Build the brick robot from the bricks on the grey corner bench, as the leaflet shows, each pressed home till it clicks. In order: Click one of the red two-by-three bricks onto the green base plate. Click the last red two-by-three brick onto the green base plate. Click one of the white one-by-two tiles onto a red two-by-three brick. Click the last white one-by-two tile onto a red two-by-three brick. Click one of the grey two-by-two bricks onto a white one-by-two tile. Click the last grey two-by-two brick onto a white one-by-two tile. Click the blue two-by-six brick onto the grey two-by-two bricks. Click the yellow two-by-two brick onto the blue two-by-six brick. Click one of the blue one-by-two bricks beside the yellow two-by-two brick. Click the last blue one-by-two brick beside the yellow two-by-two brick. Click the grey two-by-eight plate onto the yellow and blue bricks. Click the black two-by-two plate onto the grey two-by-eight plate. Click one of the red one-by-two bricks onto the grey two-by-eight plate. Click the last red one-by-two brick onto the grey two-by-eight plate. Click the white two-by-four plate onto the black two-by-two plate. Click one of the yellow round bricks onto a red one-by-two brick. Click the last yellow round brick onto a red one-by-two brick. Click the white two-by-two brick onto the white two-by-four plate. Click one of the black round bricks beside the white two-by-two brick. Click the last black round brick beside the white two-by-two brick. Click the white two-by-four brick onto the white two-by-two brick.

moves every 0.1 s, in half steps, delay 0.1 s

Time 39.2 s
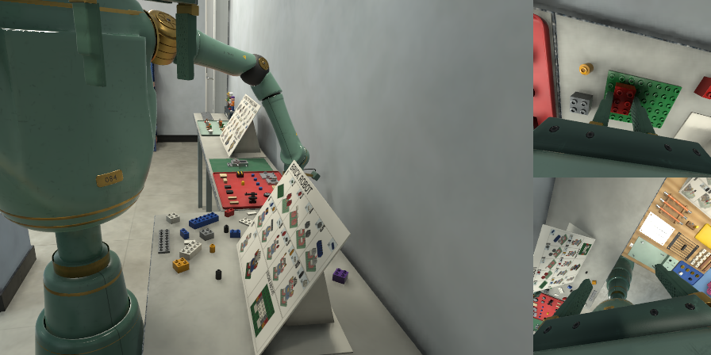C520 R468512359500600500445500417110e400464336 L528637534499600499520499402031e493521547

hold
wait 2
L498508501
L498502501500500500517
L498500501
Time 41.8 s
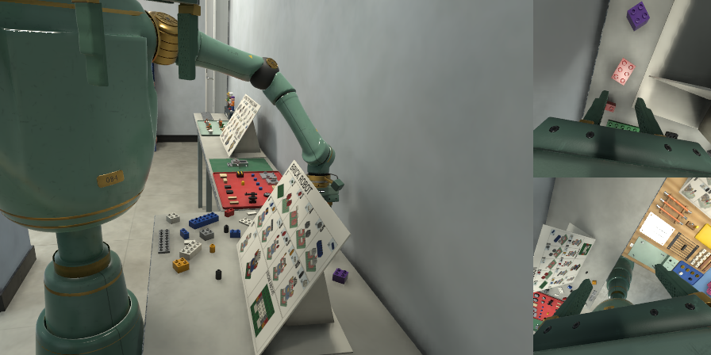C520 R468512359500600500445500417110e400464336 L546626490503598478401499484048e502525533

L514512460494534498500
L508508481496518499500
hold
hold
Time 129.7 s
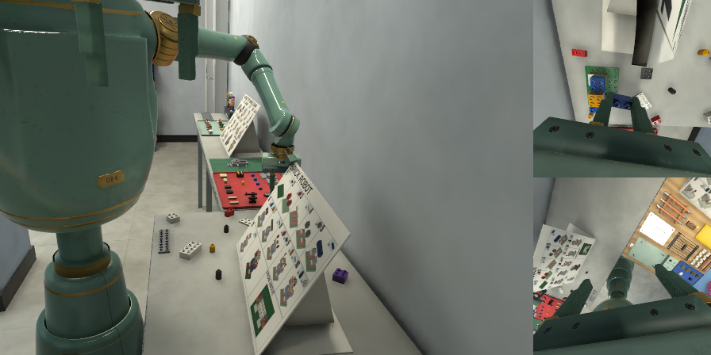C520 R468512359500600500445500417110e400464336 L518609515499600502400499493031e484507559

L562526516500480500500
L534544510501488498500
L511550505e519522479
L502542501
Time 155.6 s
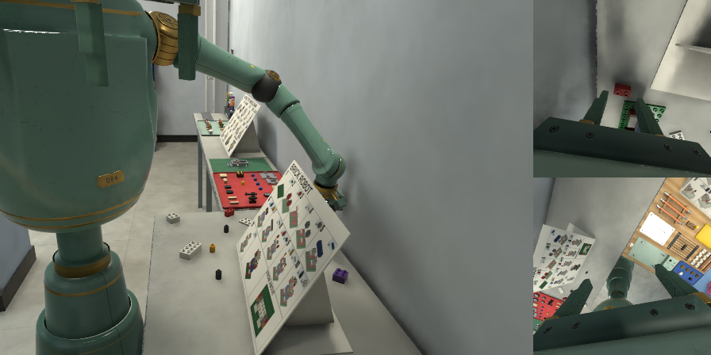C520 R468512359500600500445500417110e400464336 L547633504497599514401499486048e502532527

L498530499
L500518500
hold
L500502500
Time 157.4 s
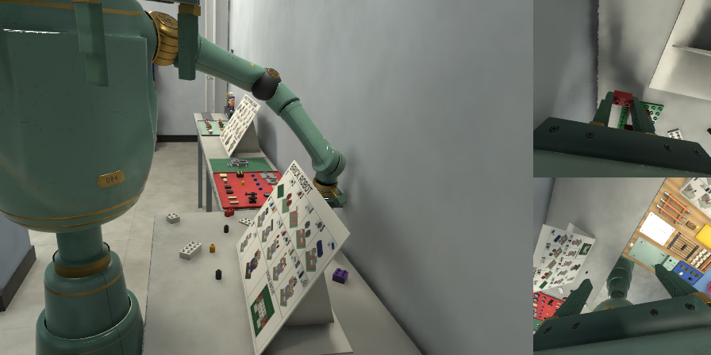C520 R468512359500600500445500417110e400464336 L546629504498599514401500486031e502529530

hold
L500470500
L498440499
L498416501e497448537
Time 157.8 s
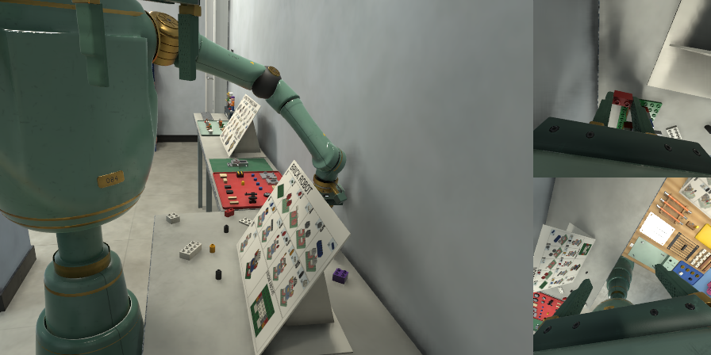C520 R468512359500600500445500417110e400464336 L546623504498599514401500486031e502525533

L493410508
L483422530499498502500
L467446555
L451468579499496502500
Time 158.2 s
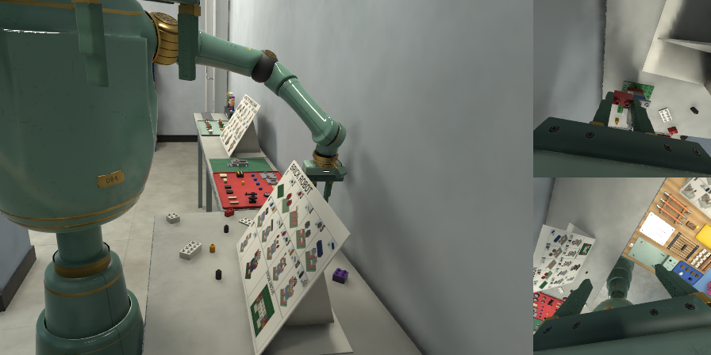C520 R468512359500600500445500417110e400464336 L543608509498599514401500485031e498515544

L442482595502496501500
L438494603502496501500
L440504601500496500500
L448516584499496502500
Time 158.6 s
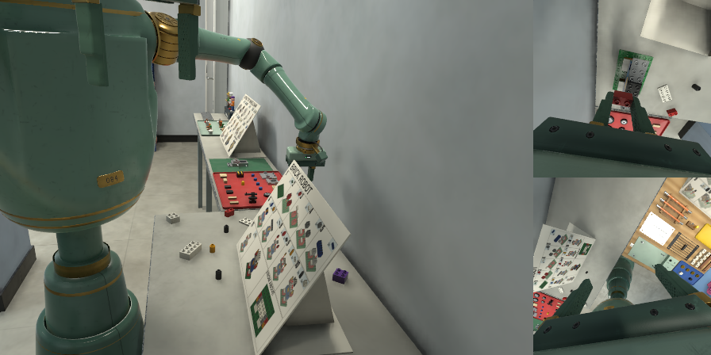C520 R468512359500600500445500417110e400464336 L531606530497599514402500482031e486508557

L458526563
L477532535
L492534514
L499526502
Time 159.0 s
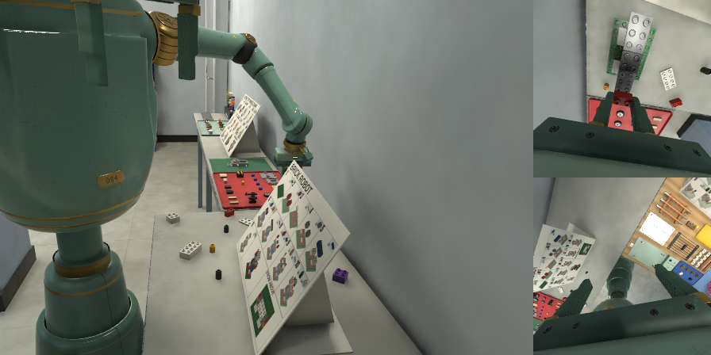C520 R468512359500600500445500417110e400464336 L525611538496599514402499481031e483506560

L500514500
hold
hold
hold
L500500500
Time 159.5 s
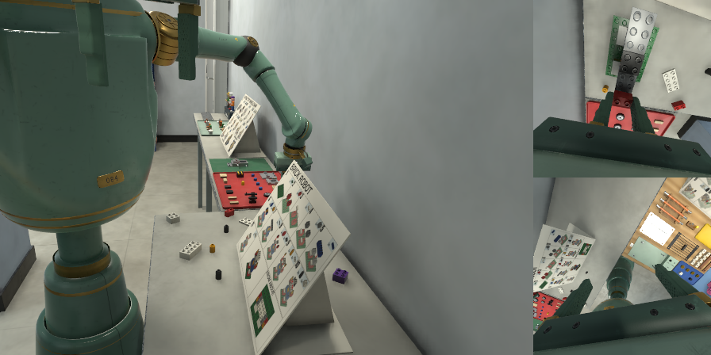C520 R468512359500600500445500417110e400464336 L525614538496599514402499481031e485508558

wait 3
L501502498
L501506498
L498504499
L496500501
L498502499
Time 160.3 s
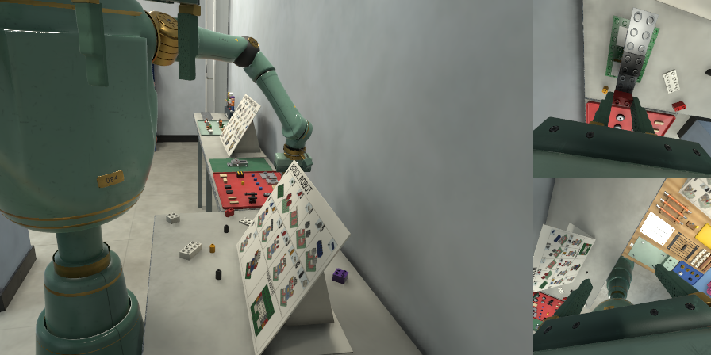C520 R468512359500600500445500417110e400464336 L526615538496599514402499481031e485508558

L505500497
L507500498
hold
hold
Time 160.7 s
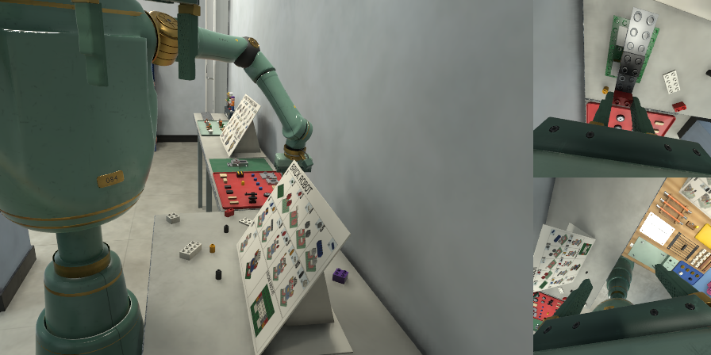C520 R468512359500600500445500417110e400464336 L526615538496599514402499481031e485509558

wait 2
L500504500
L500508500
L500512500
L500512500
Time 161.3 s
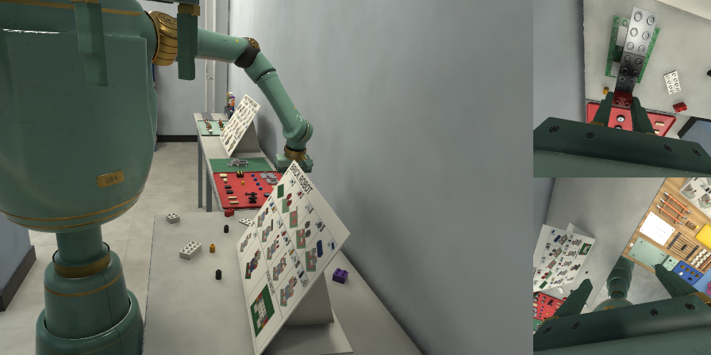C520 R468512359500600500445500417110e400464336 L526616538496599514402499481031e486509557

hold
hold
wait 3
L500504500
L498498499500498500517
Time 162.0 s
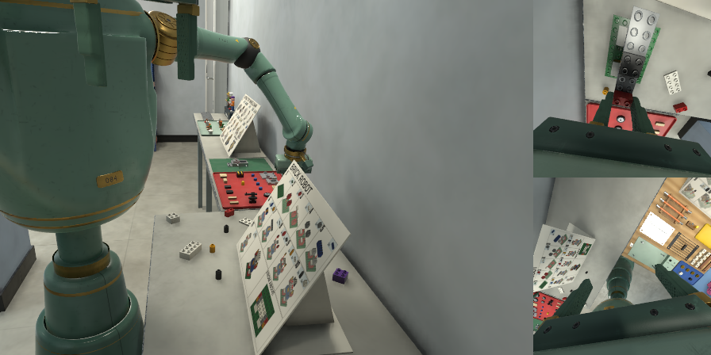C520 R468512359500600500445500417110e400464336 L526616538496599514402499481031e486509557

hold
L499498502
hold
L500494500
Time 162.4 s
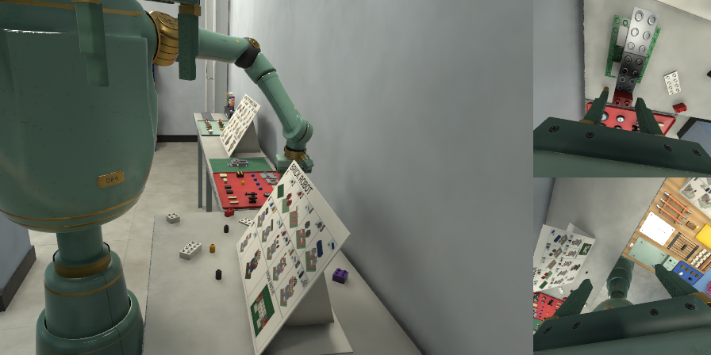C520 R468512359500600500445500417110e400464336 L526616538496599514402499480048e486509557

L500478500
L496462501
L481458501498496499500
L464468502496488499500
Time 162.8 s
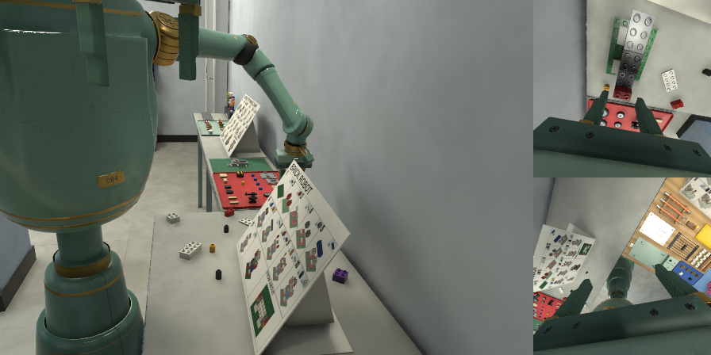C520 R468512359500600500445500417110e400464336 L526610538496599514402499480048e484507559

L438490506496478499500
L415512512494470498500
L407524512494466498500
L408530508494464498500e471488519
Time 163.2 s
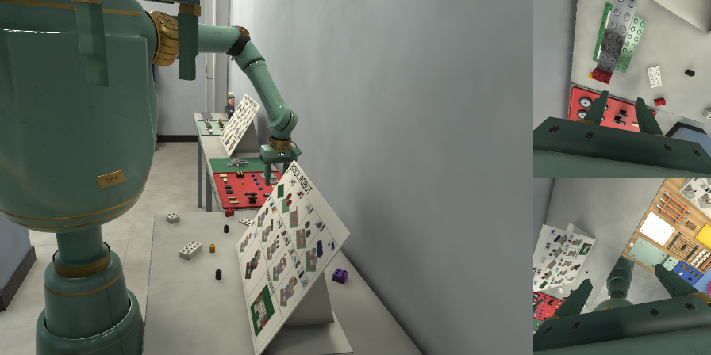C520 R468512359500600500445500417110e400464336 L512610540496599510407500464048e477501564

L410532507492466498500e475494513
L413532505492466498500
L410536508494464498500
L413538505495466496500
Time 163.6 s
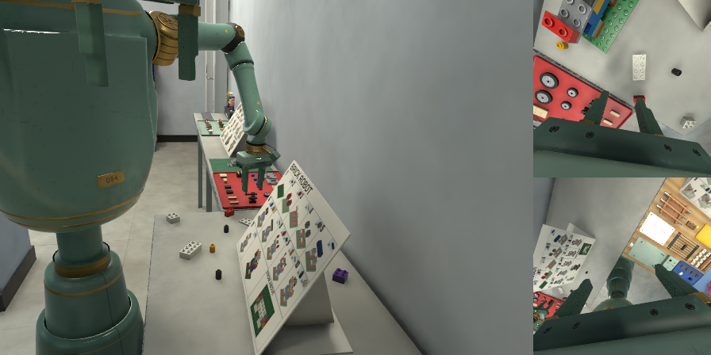C520 R468512359500600500445500417110e400464336 L493616541496600505419499441048e472499567

L422538504495470496500
L438538504497476497500
L461536505497484497500
L479532502499490498500e525524487
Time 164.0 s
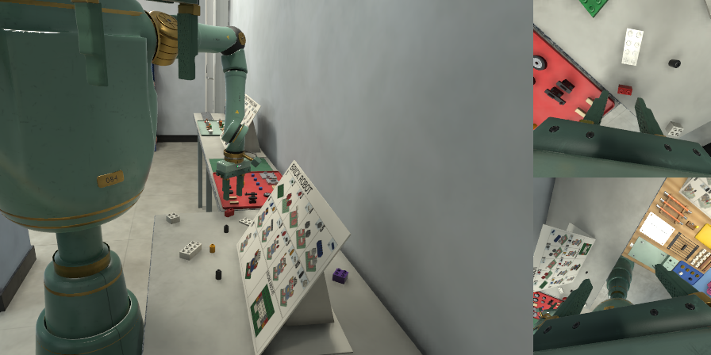C520 R468512359500600500445500417110e400464336 L478626542498600501433499426048e474503566

L491520502500494500500e520514489
Le510506495
hold
L500498500
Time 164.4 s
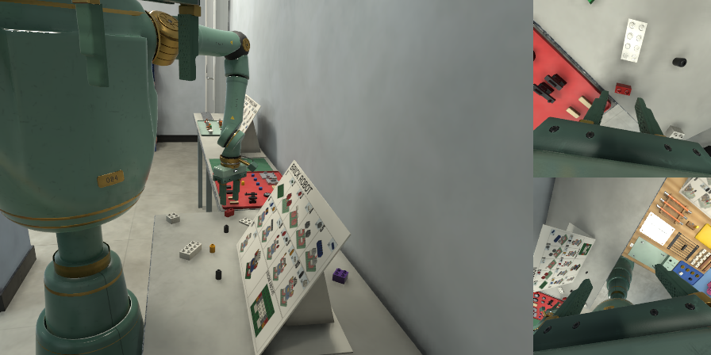C520 R468512359500600500445500417110e400464336 L477628542498600501435499424048e477505564

hold
hold
L502516501
L502532499
L501542496
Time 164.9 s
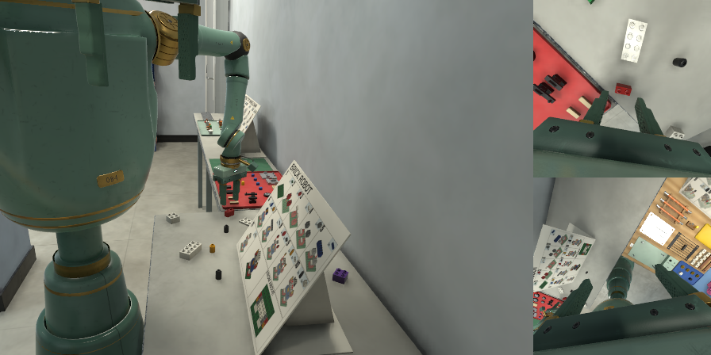C520 R468512359500600500445500417110e400464336 L477631542498600501435499424048e479508562

L497540497
L497530497
L499516498e502518494
L501506498e498510499
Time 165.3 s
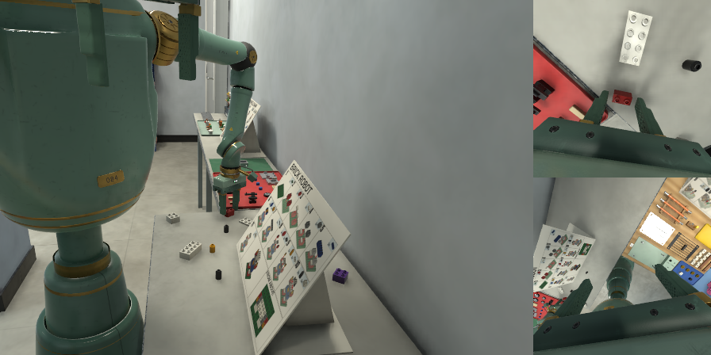C520 R468512359500600500445500417110e400464336 L477638542498600501435499424048e483513559

hold
hold
L499500502500500500460
L500500500500500500460
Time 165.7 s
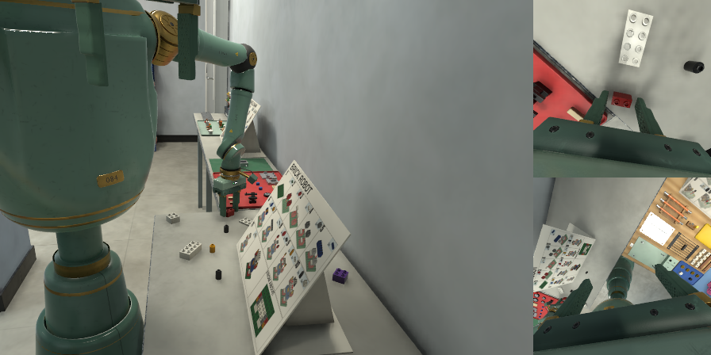C520 R468512359500600500445500417110e400464336 L477638542498600501435499424043e483514559

L498500499500500500469
hold
hold
hold
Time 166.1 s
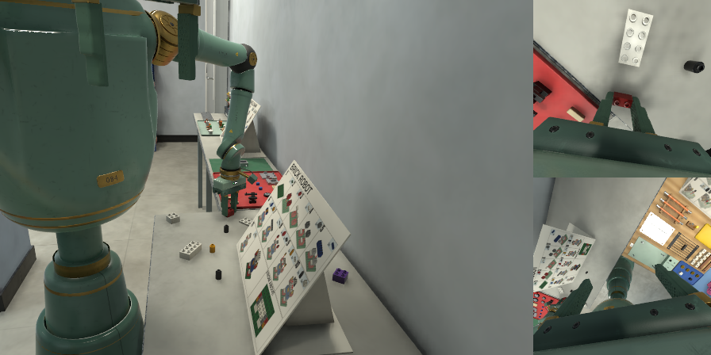C520 R468512359500600500445500417110e400464336 L477639542498600501435499424031e483514559

L500484500
L500468500
L500456500
L500456500
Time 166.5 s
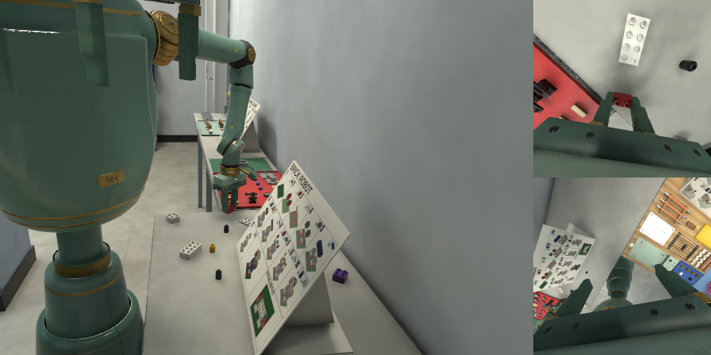C520 R468512359500600500445500417110e400464336 L477633541498600501435499424031e480509562

L500470500
hold
hold
hold
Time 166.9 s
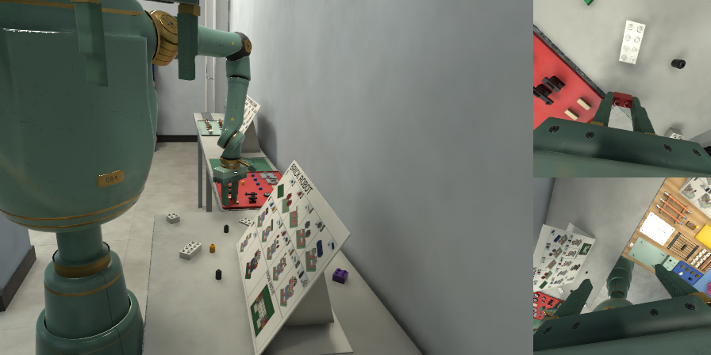C520 R468512359500600500445500417110e400464336 L477629541498600501435499424031e478506563

L508480502500504500500
L520460502500508500500
L545452497500516500500
L569452492500522500500
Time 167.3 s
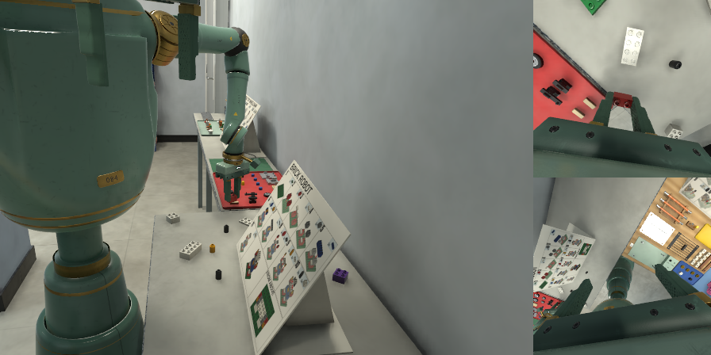C520 R468512359500600500445500417110e400464336 L480624542498600501432499427031e476502565

L584454483500526500500
L591460475498528499500
L591464467500530500500
L591468461500532500500
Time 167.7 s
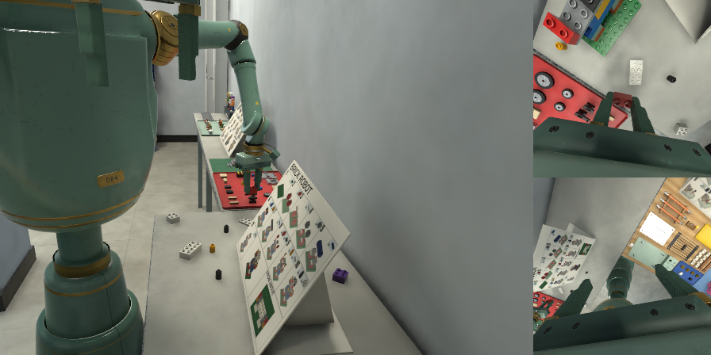C520 R468512359500600500445500417110e400464336 L500614537498600501418499443031e476497565

L589470454500532500500
L587472447500532500500
L584472442501530498500
L580474436501530498500
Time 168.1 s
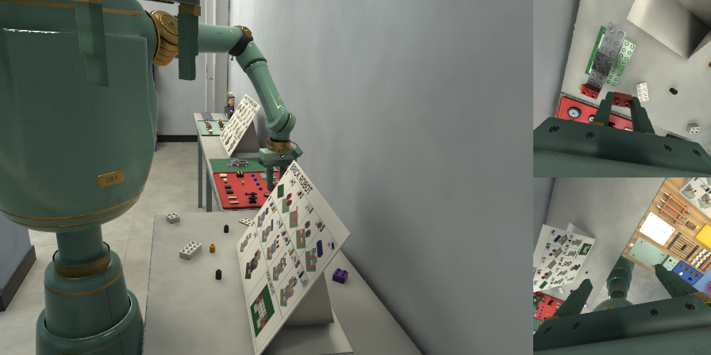C520 R468512359500600500445500417110e400464336 L516609528498600501408499461031e479501562

L571480429501526498500
L561490429500522500500
L541512446500516500500
L523530465499510498500
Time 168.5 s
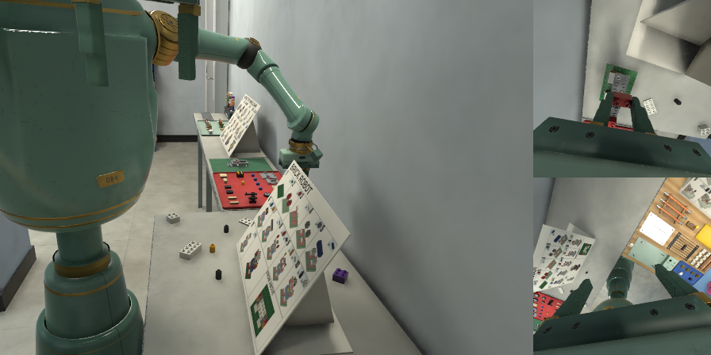C520 R468512359500600500445500417110e400464336 L530606513498600501402499478031e487509556

L507538485
L499534496500502500500
L498524499
L499514498
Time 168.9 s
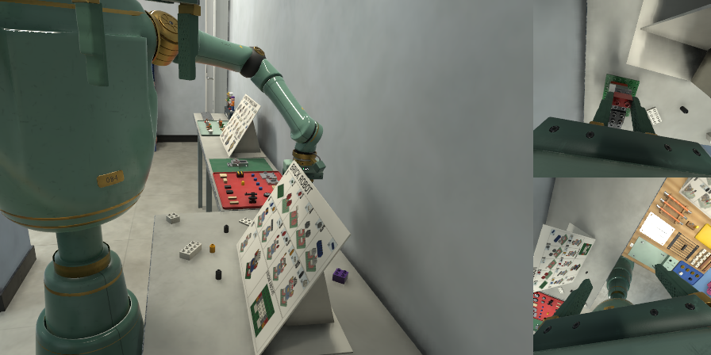C520 R468512359500600500445500417110e400464336 L532614510499600501402499482031e491516551

L498506499
hold
hold
hold
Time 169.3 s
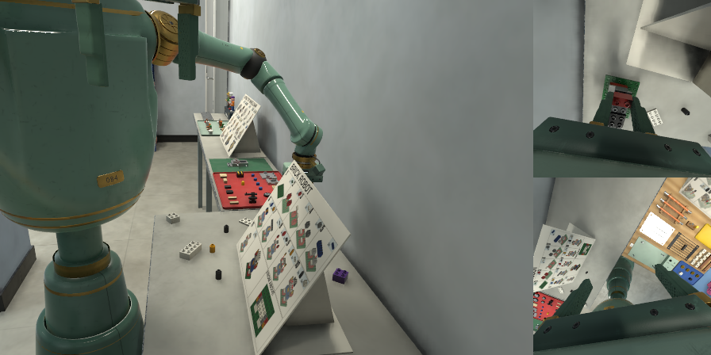C520 R468512359500600500445500417110e400464336 L532614510499600501402499482031e491517551

hold
L498504499
L496508501
L494506498
L494502498
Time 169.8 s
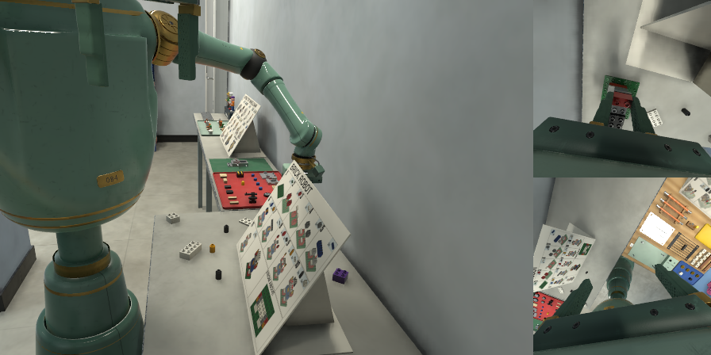C520 R468512359500600500445500417110e400464336 L531615510499600501402499482031e491517551

L500502500
L506502502
hold
hold
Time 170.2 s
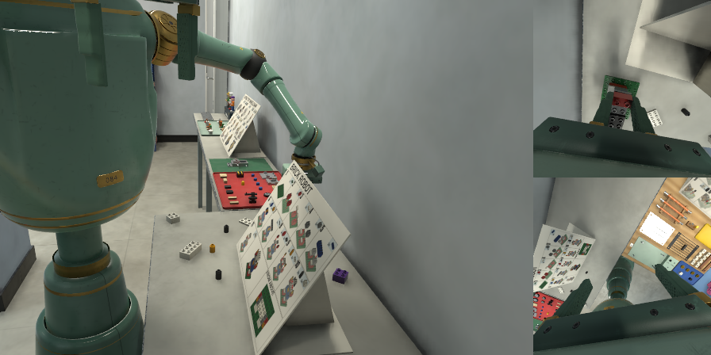C520 R468512359500600500445500417110e400464336 L532615510498600501402499482031e491517551

L501502502
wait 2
L502504501
L502508499
L502512499
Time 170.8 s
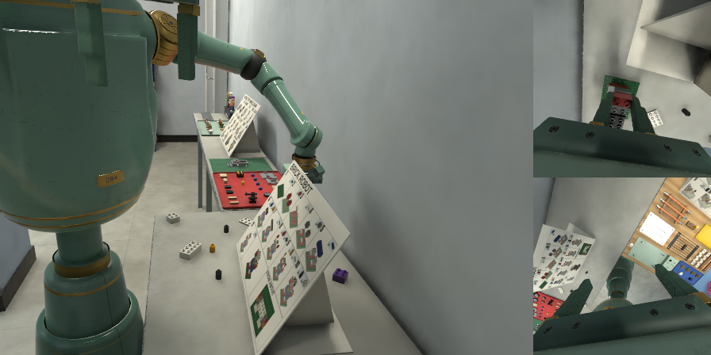C520 R468512359500600500445500417110e400464336 L532616510499600501402499482031e491518550

L502510501e506500493
L502510501
hold
hold
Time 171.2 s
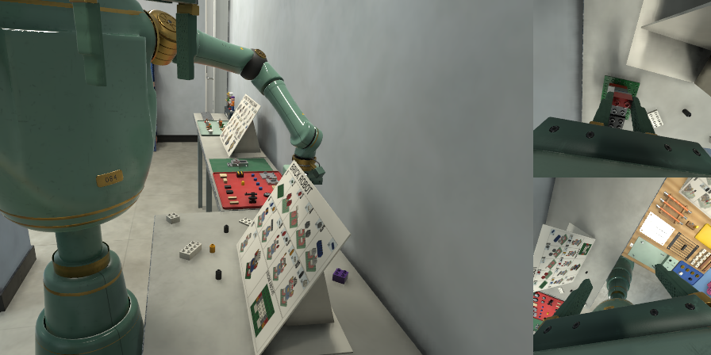C520 R468512359500600500445500417110e400464336 L532616510499600502402499482031e492517550

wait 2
L502504501
L502500501499500498517
L500498500
L500498500500500500500
hold
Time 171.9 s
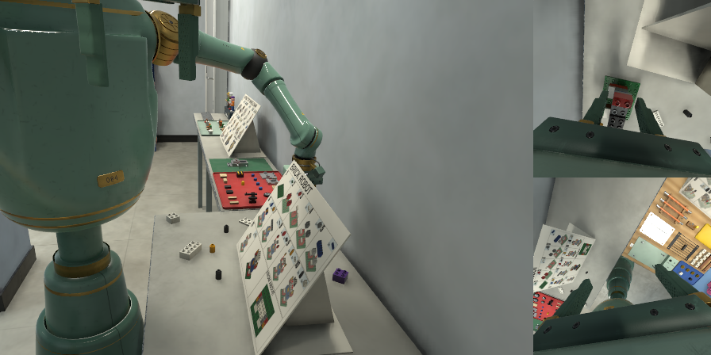C520 R468512359500600500445500417110e400464336 L532616510499600501402500482048e492517550

L500494500
L499476502
L494460505500496500500
L474464511500488500500
